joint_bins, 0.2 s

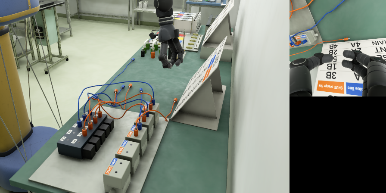R joints 94 19 -109 63 -73 -7 62, 1031 -197 185, 24 -20 -95, 31 94 -11, 24, tips 0 -24 159, 15 23 160, -15 22 160. Torso joints 849. Camera 1176 -1232 622, -22 84 -49, 97 26 2

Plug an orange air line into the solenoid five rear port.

119 117 122 115 137 128 102 40 128 128 128 128 128 128 128 128 128 128
